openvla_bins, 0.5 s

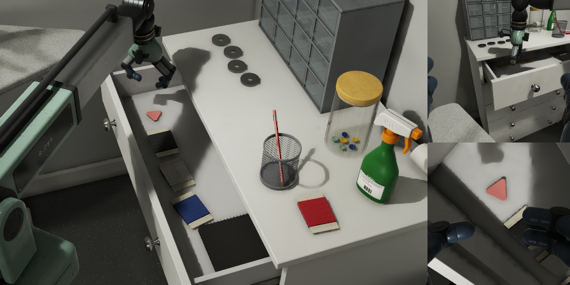R -167 -157 1666, 4 67 74, 95 22 -24, 44, tips 0 -31 130, 12 30 131, -12 30 130. L -569 -349 1590, 99 9 5, -4 77 -64, 126, tips 0 75 145, 12 -74 147, -12 -74 147. Camera 2002, 3 -71 -70

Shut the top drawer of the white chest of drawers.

91 177 64 148 186 136 62 128 136 127 128 122 128 128 122 128 128 128 128 128 128 128 255 128 128 128 128 128 128 128 128 128
